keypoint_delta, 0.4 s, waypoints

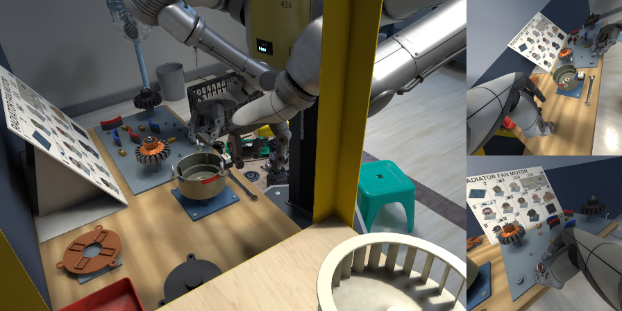R -129 531 863, -24 69 -68, -94 0 33, 18, tips 15 27 135, 17 74 135, 6 48 80, -11 44 71. L 11 387 539, 0 100 0, 98 0 -19, 31, tips 13 -18 134, 16 -83 135, 7 -47 80, -11 -44 71. Base. Camera 553, -5 56 82, 100 8 0

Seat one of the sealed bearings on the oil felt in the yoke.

R498506495505500498496500501t500500500i499500500m500500500r500500500 L500500500496500500505500499t500500500i500500500m499501500r500501499
